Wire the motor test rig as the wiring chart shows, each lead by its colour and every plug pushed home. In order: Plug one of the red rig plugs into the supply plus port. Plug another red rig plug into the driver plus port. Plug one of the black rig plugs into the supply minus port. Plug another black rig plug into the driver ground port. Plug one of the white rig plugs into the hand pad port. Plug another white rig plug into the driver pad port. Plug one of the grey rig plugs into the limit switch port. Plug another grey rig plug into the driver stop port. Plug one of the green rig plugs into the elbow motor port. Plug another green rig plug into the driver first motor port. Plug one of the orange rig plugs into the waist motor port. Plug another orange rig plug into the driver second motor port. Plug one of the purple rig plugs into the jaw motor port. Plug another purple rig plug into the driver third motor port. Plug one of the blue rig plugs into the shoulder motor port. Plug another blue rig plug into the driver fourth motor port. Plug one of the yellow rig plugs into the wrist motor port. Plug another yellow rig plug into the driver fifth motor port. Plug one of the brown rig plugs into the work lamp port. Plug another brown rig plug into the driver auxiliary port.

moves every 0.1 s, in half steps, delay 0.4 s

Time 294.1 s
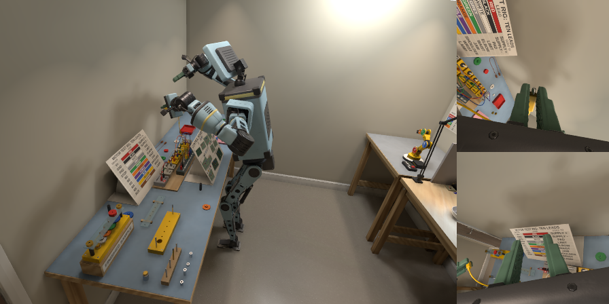C529 R420596640426549454473541587030e469600735 L420612565438543565468410529011e516625502

R491464474506490519500 L466442603512512511500
R492466473506490519500 L466440603511512512500
R491466474506490519500 L467440602511512512500e399486549
R492468477506492519500 L470446594510510510500e413484551
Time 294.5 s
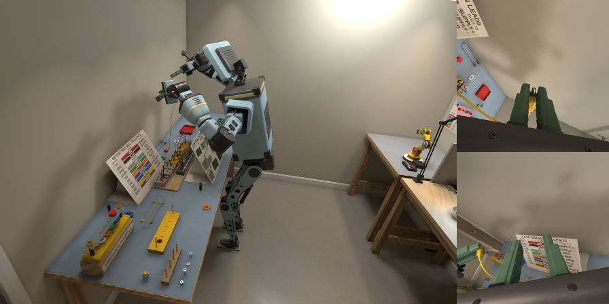C529 R418588634422539451462532587030e469597731 L413599587442533574477406524011e493625505

R493470478505492518500 L476452583509508509500e425486550
R495478482504494512500 L481464562507506507500
R497486490501496508500 L487478540505504506500
R499492494 L495488518
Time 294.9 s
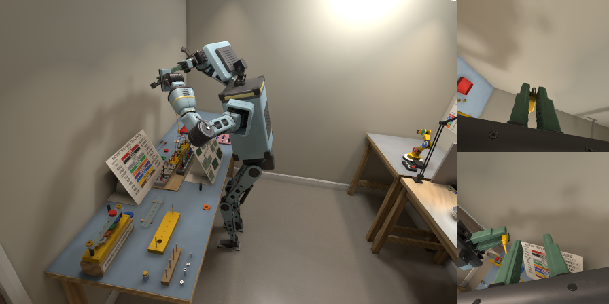C529 R416581628421531448452522585030e469594727 L405587609446523581487403519011e471623516

hold
hold
hold
hold
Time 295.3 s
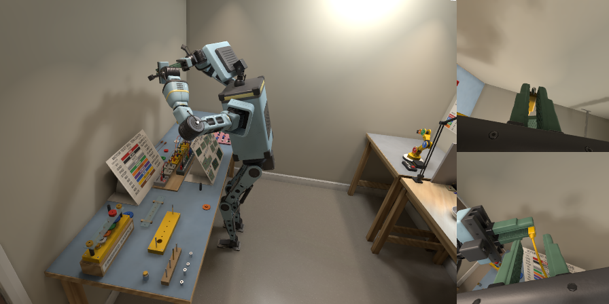C529 R415577626421527445448517584030e469594725 L402581619448517584492402515011e462621522

hold
hold
hold
hold
